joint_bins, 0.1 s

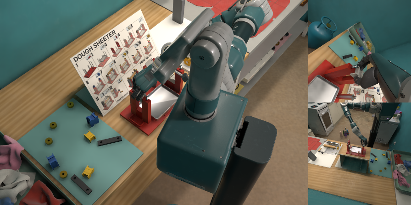R joints 64 98 -103 124 127 -19 -98, 350 -276 172, 36 3 -93, 27 95 14, 23, tips 15 28 124, 24 65 126, 7 66 125, -10 42 56, -22 42 51. Torso joints 839. Base. Camera -39 460 1220, 25 -55 -80, -91 -41 0

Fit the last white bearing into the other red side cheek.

128 128 128 128 128 128 128 20 128 128 128 128 128 128 128 128 128 128 128 128 128 128 128 128 128 128 128
